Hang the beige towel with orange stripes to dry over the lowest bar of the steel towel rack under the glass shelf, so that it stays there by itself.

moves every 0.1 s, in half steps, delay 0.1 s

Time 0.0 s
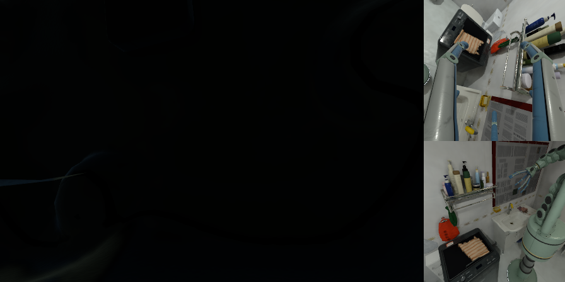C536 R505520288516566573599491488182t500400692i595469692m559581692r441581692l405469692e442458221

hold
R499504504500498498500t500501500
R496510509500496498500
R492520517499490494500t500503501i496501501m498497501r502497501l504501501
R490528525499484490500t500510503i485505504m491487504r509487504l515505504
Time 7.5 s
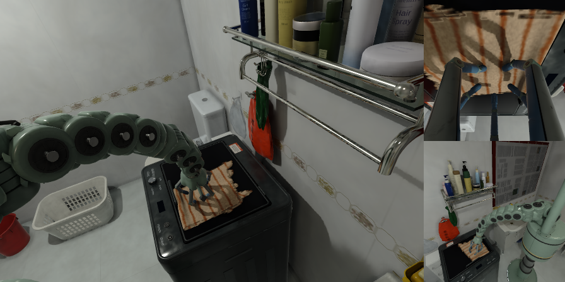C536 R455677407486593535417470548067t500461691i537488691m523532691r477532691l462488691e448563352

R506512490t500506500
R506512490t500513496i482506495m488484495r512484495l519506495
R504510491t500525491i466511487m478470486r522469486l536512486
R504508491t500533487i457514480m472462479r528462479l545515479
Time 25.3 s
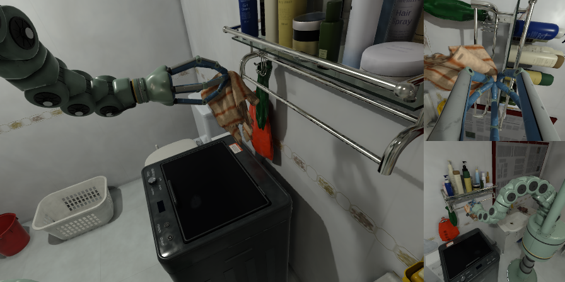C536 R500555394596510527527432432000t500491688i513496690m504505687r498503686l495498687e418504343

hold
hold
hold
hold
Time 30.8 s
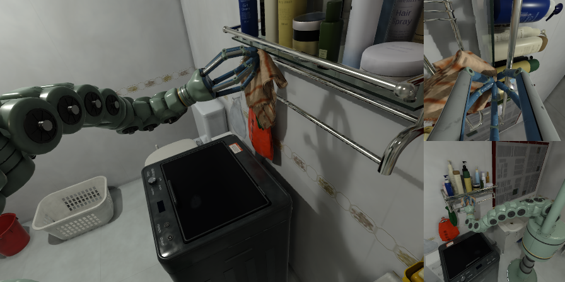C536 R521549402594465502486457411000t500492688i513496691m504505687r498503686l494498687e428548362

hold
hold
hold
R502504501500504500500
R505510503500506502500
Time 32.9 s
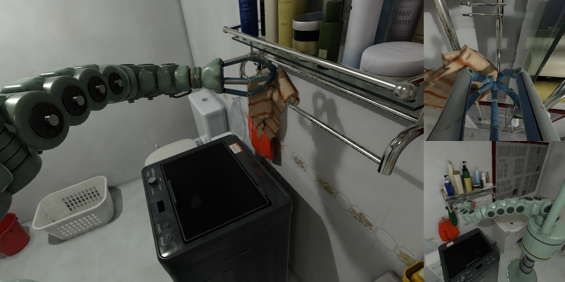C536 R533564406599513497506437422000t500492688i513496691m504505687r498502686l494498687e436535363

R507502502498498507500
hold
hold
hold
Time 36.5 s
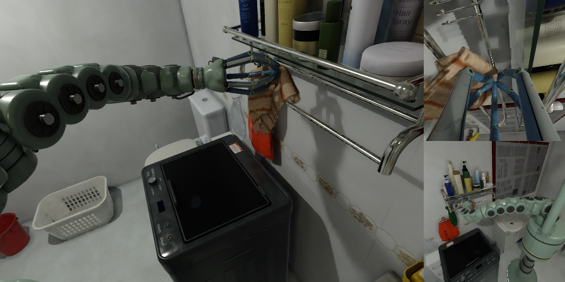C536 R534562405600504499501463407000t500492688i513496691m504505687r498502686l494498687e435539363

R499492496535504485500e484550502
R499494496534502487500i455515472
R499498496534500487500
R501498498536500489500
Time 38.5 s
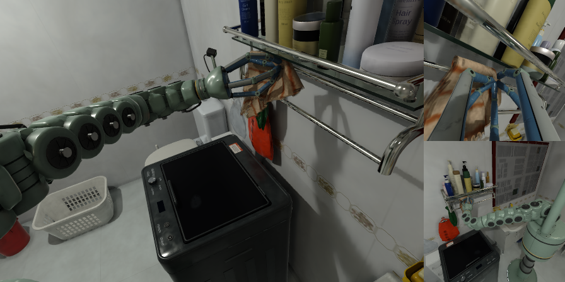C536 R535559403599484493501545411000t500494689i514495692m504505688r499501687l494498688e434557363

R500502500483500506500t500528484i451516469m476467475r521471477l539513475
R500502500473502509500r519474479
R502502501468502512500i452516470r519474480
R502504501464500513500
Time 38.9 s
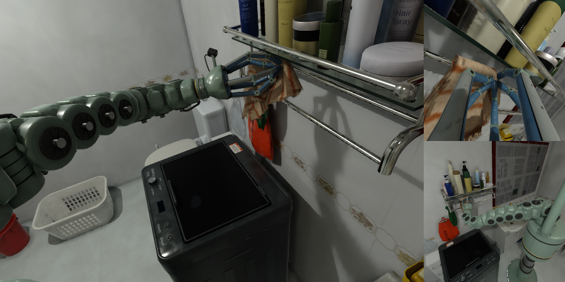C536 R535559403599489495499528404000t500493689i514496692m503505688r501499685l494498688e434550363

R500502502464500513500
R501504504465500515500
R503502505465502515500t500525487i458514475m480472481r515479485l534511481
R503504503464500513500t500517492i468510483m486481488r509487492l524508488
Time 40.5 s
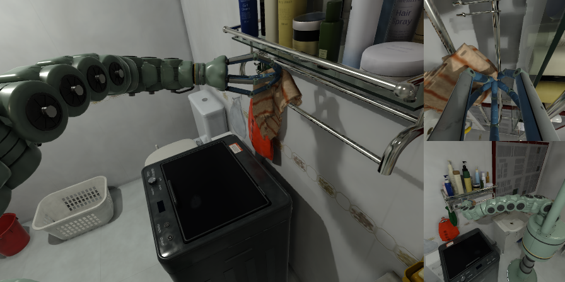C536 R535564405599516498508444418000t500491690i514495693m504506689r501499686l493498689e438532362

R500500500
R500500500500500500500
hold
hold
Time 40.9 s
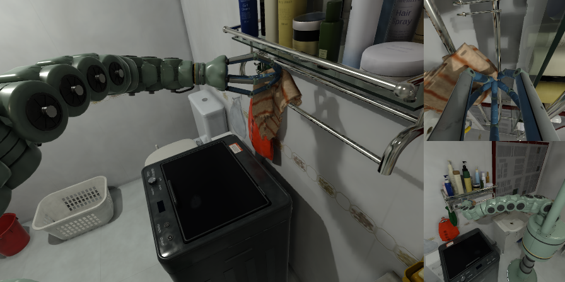C536 R535564405599516498508443418000t500491690i514495693m504506689r501499686l493498689e438532362

Rt500513495i475508489m490486493r505493496l517505493
R500500498501500498500t500512495i477507489m491487493r504494497l515505493
R500500498501500496500t500508497i482506492m494492496r501499499l510503496
R500498500501500496500t500501499i492503496m499499500r496506503l501500499
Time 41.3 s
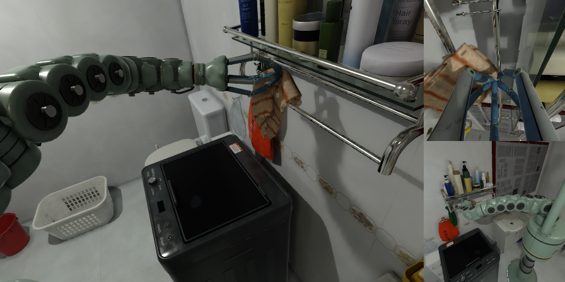C536 R535564405599515498507444418000t500491691i514495693m505506689r501499686l493498690e437532362

R500498500503500495500t500490501i503499499m506509502r489516505l490497502
R500500498503500495500t500495501i498501498m503505502r491513505l495498502
Rt500490501i502499498m505507501r491513503l490497501
R500500500501500498500t500489501i506498499m505507500r494508501l487496501
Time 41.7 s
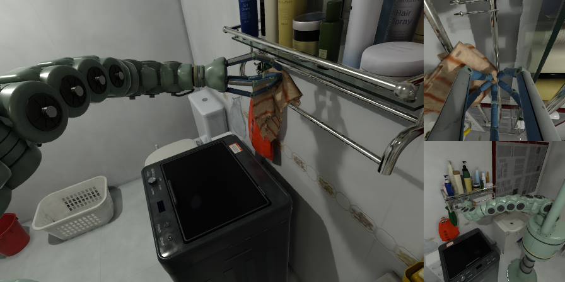C536 R535564405599512499505445417020t500483691i516495691m509513692r490513691l487496691e437533362

Rt500489500i507498499l486495501
R502502500t500497500i504499500l489496501
Rt500502500l491497501
Rt500503500
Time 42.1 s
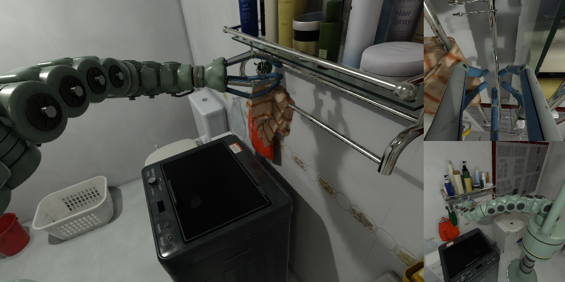C536 R535563405599511499505445417035t500475692i522493691m514519691r486519692l477493691e437533362

hold
hold
Rl495498502
hold
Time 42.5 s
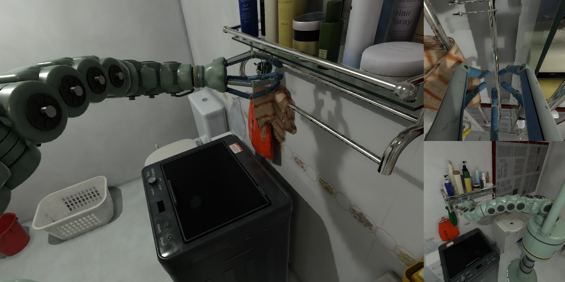C536 R535563405599511499505445417035t500476692i523493691m514519691r486519692l476492691e437533362

hold
Rl496499502
Rl496499501
hold
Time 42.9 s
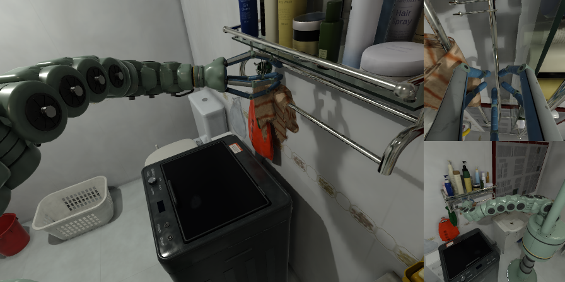C536 R534563405599511499505445417035t500476692i523493691m514519691r486519692l477492692e437533362

Rl496499501
Rl496499501
hold
Rl497499501
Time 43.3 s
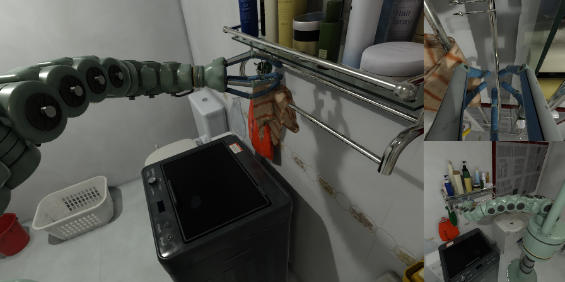C536 R534563405599511499505445417035t500476692i523493691m514519691r486519692l477493692e437533362

hold
hold
hold
hold
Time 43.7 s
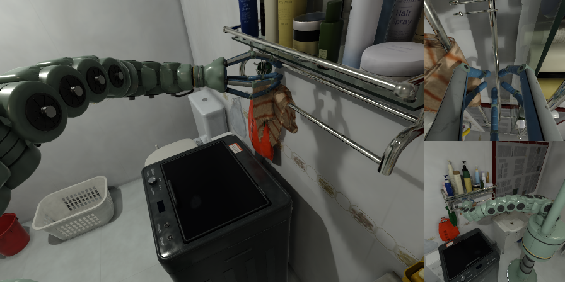C536 R534563405599511499505445417035t500476692i523493691m514519691r486519692l477493692e437533362

hold
Rl497499501
hold
hold
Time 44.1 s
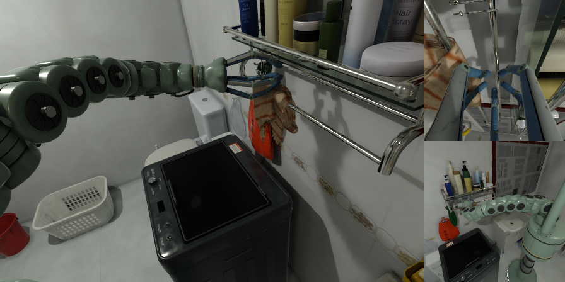C536 R534563405599512499505445417035t500476692i523493691m514519691r486519692l478493692e437533362

hold
hold
hold
hold
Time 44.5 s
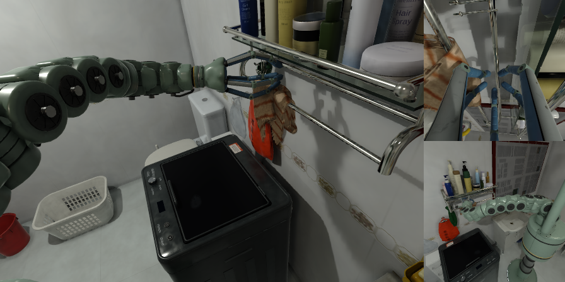C536 R534563405599512499505445417035t500476692i523493691m514519691r486519692l478493692e437533362

Rl498499500
hold
hold
R505502503500500498500
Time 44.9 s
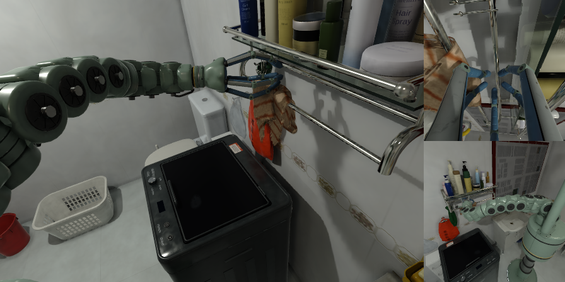C536 R534563405599512499505445417035t500476692i523493691m514519691r486519692l478493691e437533362

R507502502t500502500i498501501m499499500r501498500l500500501
R509502502501500496500t500504499i496501499m497496499r504495498l504501499
R509502502502500493500t500510497i488504496m492489496r509488495l512504496
R507502502504500491500t500503500i497501500m498497500r502498500l502501500
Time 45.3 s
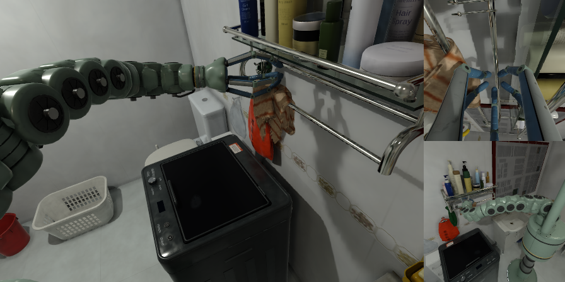C536 R535563405600509499504445416021t500482690i517495690m510514690r491513689l485495689e438535363

R504498501503500489500t500504499i494502499m496495499r503495499l505501499
R502494501503500489500t500514494i481506492m489485492r511485492l517506493
R502492501504500491500t500501501i500500501m500500501r499501501l498499502
R500496502t500505499i493502498m495493498r505493498l506502498
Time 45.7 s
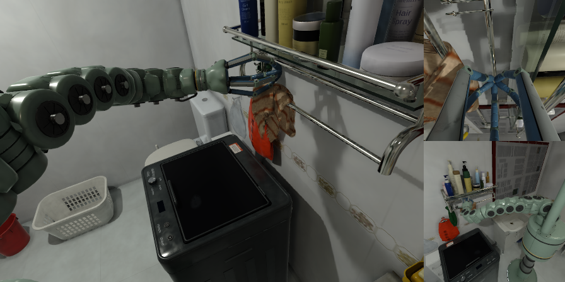C536 R536562405600502498500447415006t500490688i508498688m505507688r495507688l493498687e438539363

Rt500495503i507498504m504505504r496505504l492498504
hold
Rl492497504
Rl494498502
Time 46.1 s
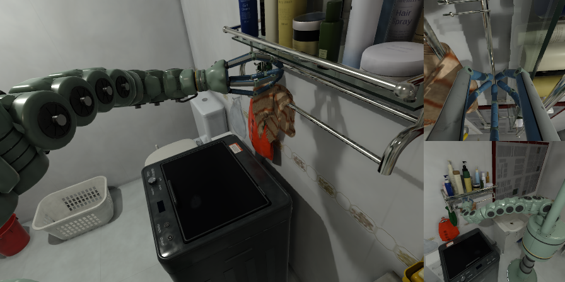C536 R536562405600502499500447415017t500485691i514495691m508512692r492512692l487496691e438539363

hold
hold
hold
hold
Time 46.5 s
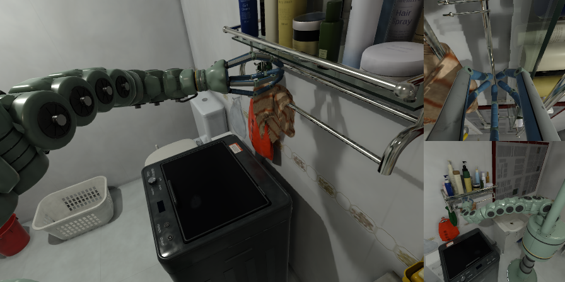C536 R536561405600502499500447415017t500485691i514495691m509512692r491512692l485495692e438539363

hold
hold
Rl498499500
hold
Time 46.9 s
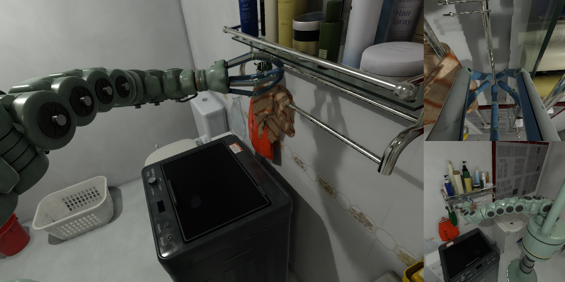C536 R536561405600502499500447415017t500485691i514495691m509512692r491512692l485495692e438539363

Rl499500501
hold
hold
hold
Rl498500500
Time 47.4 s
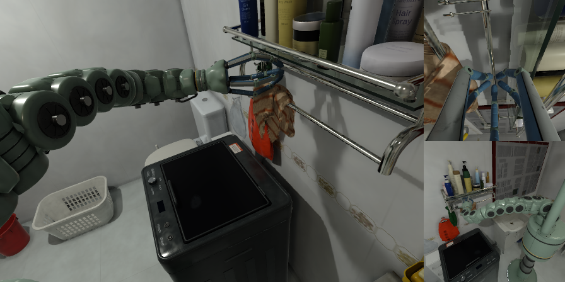C536 R536562405600502499500447415017t500485691i514495691m509512692r491512692l485495692e438539363

hold
hold
Rl499500500
hold
hold
hold
Rl498499500
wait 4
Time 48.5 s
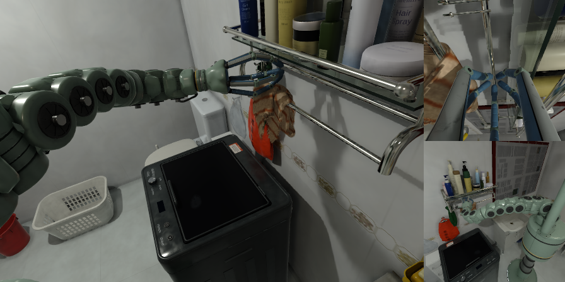C536 R536561405600502499500447415017t500485691i514495691m509512692r491512692l485495691e438539363

hold
hold
hold
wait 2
R498500499501498498500
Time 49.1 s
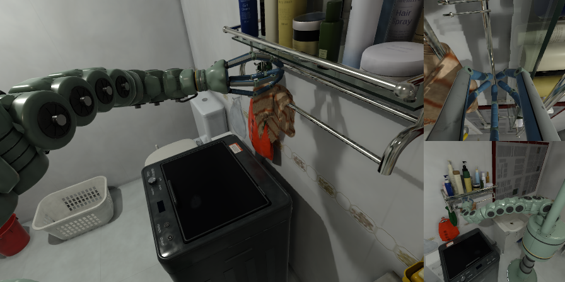C536 R536561405600502499500447415017t500485691i514495691m509512692r491512692l485495691e438539363

R493498498i499500500m499499500r501499500l499500500
R486496495503500495500t500501500m500500499r500499500l500500501
R480496495502500493500t500502500m500499500l501500501
R476496494502498493500t500504499i494502498m496495498r504495498l505502498
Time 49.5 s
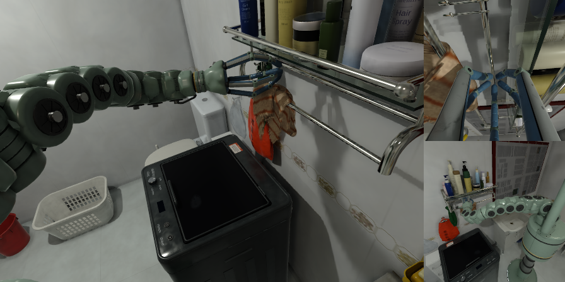C536 R534561405600499500499449414016t500485691i514496691m508511691r492511692l485495692e436538362

R473492490502498493500t500501500i499500500m500499500r500499499l502501499
R470490487501496496500r500501500
R467486486501492498500t500498501i503499501m502503501r498503501l498499501
R463478483500486502500
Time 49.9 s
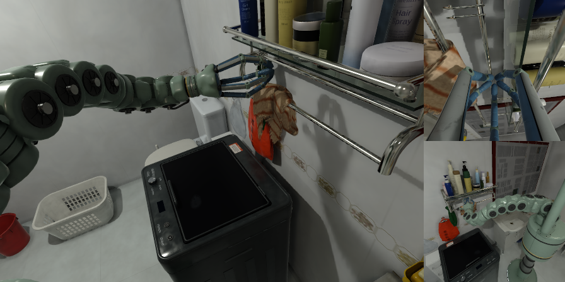C536 R528559403600495504501450414013t500487691i512496691m507510691r493510691l488496691e432532360

R458474480497480505500t500497500i503499500m502503500r498503500l497499500
R453468477496476509500l497499500
R450470474493474512500
R454474475493476512500t500494500i506498500m504505500r496505500l494498500
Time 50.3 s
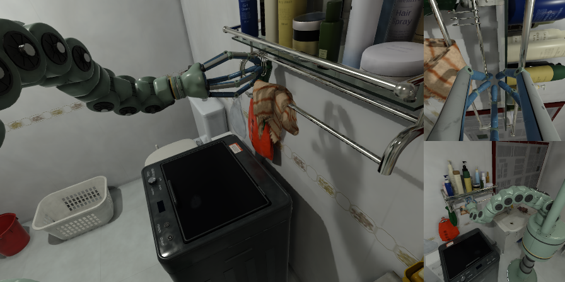C536 R518553400598498521517448416020t500484691i515495691m510513691r490513691l485495691e426514350

R462480479492480510500t500498500i503499500m501502500r499502500l498499500
R470490487492486510500t500494500i507498500m504505500r496505500l494498500
R477494491494490508500t500498500i503499500m501502500r499502500l497499500
R480494495493490506500t500493500i507498500m504506500r496506500l493498500
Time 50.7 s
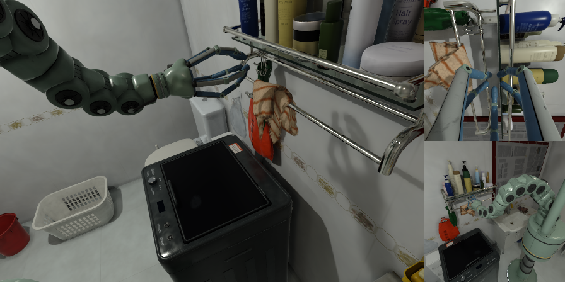C536 R510551396593506536533445423031t500478692i521493691m513518691r487518691l479493691e421503341

R480494495493488506500t500498500i502499500m501502500r499502500l498499500
R482496492493488506500t500493500i506498500m504505500r496505500l494498500
R483494492495490505500t500498500i502499500m501502500r499502500l498499500
R482494494495490505500t500493500i506498500m504506500r496506500l493498500
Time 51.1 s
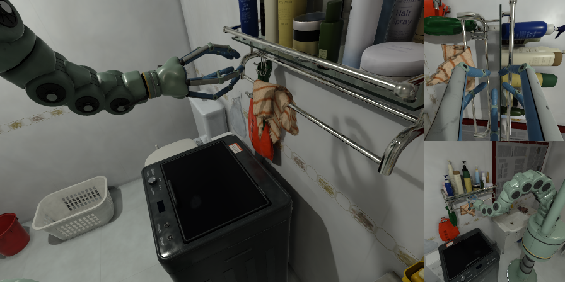C536 R505550395589511544542443429043t500472692i527491691m516522691r484522691l474491691e419498335

R482498494493488506500t500498500i502499500m502502500r498502500l498499500
R482496492493488504500t500493500i506498500m504506500r496506500l493498500
R483496492493488504500t500498500i502499500m501502500r499502500l498499500
R482498494493488506500t500494500i507498500m504505500r496505500l493498500
